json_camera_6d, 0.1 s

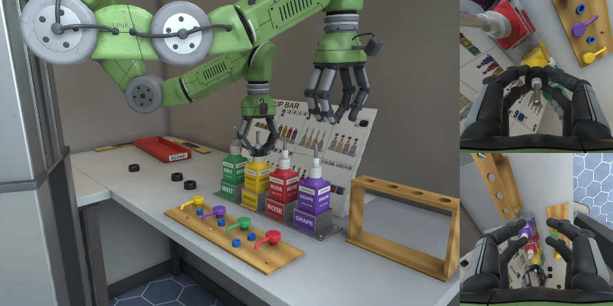R 203 -73 698, 3 96 27, -88 15 -45, 32, tips 18 -24 146, 18 24 146, -18 24 146, -18 -24 147. L 77 -10 996, 2 96 27, -100 4 -7, 19, tips 19 18 145, 18 -17 146, -18 -17 145, -18 18 146. Base. Camera 1220, -3 -96 -27
{"right": {"position": [0.203, -0.073, 0.698], "rotation": [0.476, 0.222, -0.851, -0.879, 0.151, -0.452], "gripper": 0.032, "thumb": [0.018, -0.024, 0.146], "index": [0.018, 0.024, 0.146], "middle": [-0.018, 0.024, 0.146], "ring": [-0.018, -0.024, 0.147]}, "left": {"position": [0.077, -0.010, 0.996], "rotation": [0.079, 0.265, -0.961, -0.997, 0.042, -0.070], "gripper": 0.019, "thumb": [0.019, 0.018, 0.145], "index": [0.018, -0.017, 0.146], "middle": [-0.018, -0.017, 0.145], "ring": [-0.018, 0.018, 0.146]}, "base": [0.000, 0.000, 0.000]}

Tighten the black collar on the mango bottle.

{"right": {"position": [0.203, -0.073, 0.698], "rotation": [0.475, 0.221, -0.852, -0.879, 0.150, -0.452], "gripper": 0.032, "thumb": [0.018, -0.024, 0.146], "index": [0.018, 0.025, 0.146], "middle": [-0.018, 0.023, 0.146], "ring": [-0.018, -0.024, 0.147]}, "left": {"position": [0.077, -0.008, 0.996], "rotation": [-0.398, 0.254, -0.881, -0.917, -0.085, 0.390], "gripper": 0.000, "thumb": [0.019, -0.007, 0.133], "index": [0.018, 0.018, 0.125], "middle": [-0.018, 0.017, 0.126], "ring": [-0.018, -0.018, 0.125]}, "base": [0.000, 0.000, 0.000]}
